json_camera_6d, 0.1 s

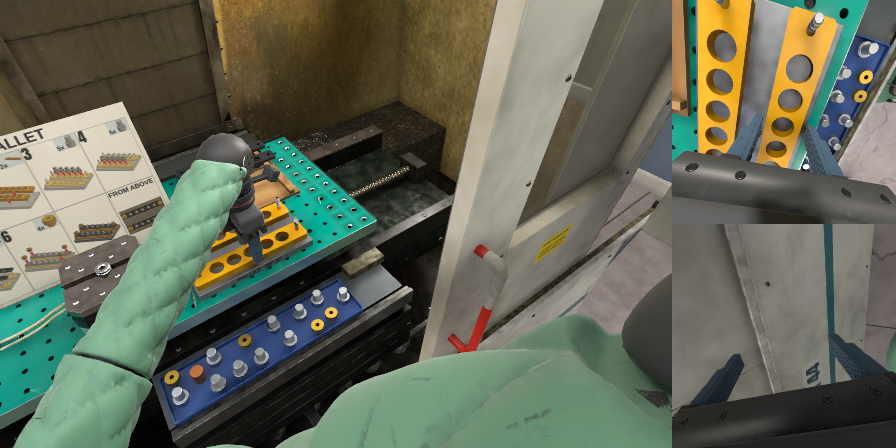R 547 308 863, -44 -4 90, 40 89 23, 110. L -171 46 789, 4 72 70, 58 55 -60, 54. Base. Camera 1568, -4 -72 -70
{"right": {"position": [0.547, 0.308, 0.863], "rotation": [0.805, -0.457, 0.378, 0.396, 0.888, 0.232], "gripper": 0.110}, "left": {"position": [-0.171, 0.046, 0.789], "rotation": [0.814, -0.429, 0.390, 0.579, 0.551, -0.601], "gripper": 0.054}, "base": [0.000, 0.000, 0.000]}

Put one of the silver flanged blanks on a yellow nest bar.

{"right": {"position": [0.547, 0.308, 0.863], "rotation": [0.805, -0.457, 0.379, 0.396, 0.889, 0.231], "gripper": 0.110}, "left": {"position": [-0.157, 0.025, 0.767], "rotation": [0.714, -0.510, 0.480, 0.699, 0.477, -0.532], "gripper": 0.054}, "base": [0.000, 0.000, 0.000]}
